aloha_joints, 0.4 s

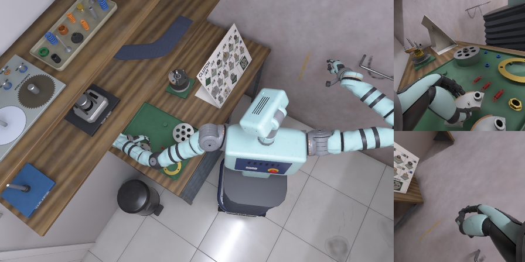R joints 44 108 -26 132 88 -59 71, 439 -316 1163, 26 2 -97, 96 9 26, 0, tips 28 65 80, 24 92 102, 4 34 54. L joints -28 54 45 55 143 -134 -37, 53 637 852, -29 -30 -91, -83 56 8, 27, tips 12 -17 104, 20 -57 105, 6 -57 104. Torso joints 289. Base. Camera -359 153 2351, 33 12 -93, 12 -99 -8
[-0.485, 0.946, 0.783, 0.953, 2.491, -2.333, -0.642, 0.34, 0.012, -0.017, 0.104, 0.020, -0.057, 0.105, 0.006, -0.057, 0.104, 0.775, 1.891, -0.460, 2.308, 1.533, -1.036, 1.240, 0.00, 0.028, 0.065, 0.080, 0.024, 0.092, 0.102, 0.004, 0.034, 0.054, 0.289, 0.000, 0.000, 0.000]

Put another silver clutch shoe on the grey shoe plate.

[-0.516, 0.957, 0.786, 0.993, 2.531, -2.333, -0.610, 0.15, 0.015, -0.040, 0.098, 0.018, -0.043, 0.101, 0.005, -0.046, 0.100, 0.774, 1.894, -0.460, 2.308, 1.533, -1.032, 1.239, 0.00, 0.028, 0.065, 0.079, 0.024, 0.091, 0.102, 0.004, 0.034, 0.054, 0.289, 0.000, 0.000, 0.000]
